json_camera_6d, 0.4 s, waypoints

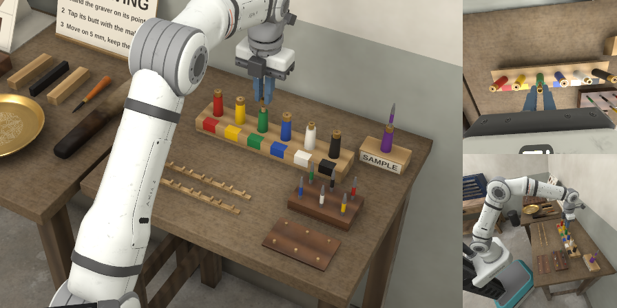R 67 -121 1477, 0 74 68, 87 33 -36, 11. Base. Camera 1039, -1 -74 -68
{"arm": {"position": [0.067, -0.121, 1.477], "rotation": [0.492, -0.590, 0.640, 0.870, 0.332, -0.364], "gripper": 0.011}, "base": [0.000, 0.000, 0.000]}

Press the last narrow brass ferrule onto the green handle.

{"arm": {"position": [0.069, -0.115, 1.482], "rotation": [0.498, -0.590, 0.636, 0.867, 0.334, -0.369], "gripper": 0.000}, "base": [-0.001, 0.000, 0.000]}
